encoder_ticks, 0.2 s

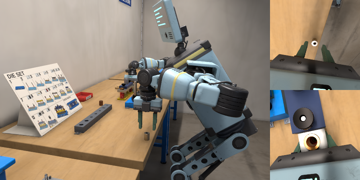R joints 114 73 -81 105 -70 72 -56, 496 -325 18, 5 48 -88, 99 -11 0, 56. L joints 128 107 -83 136 -84 98 -68, 291 457 60, 0 0 -100, -99 12 0, 47. Torso joints 289. Base. Camera 223 1329 420, 14 -96 -23, -99 -14 2
3342,2878,1124,3244,1251,2868,1414,56,3505,3270,1100,3599,1098,3163,1279,47,289,0,0,2048

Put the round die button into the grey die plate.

3343,2882,1125,3242,1251,2869,1416,46,3488,3275,1080,3605,1075,3133,1279,44,289,0,0,2048
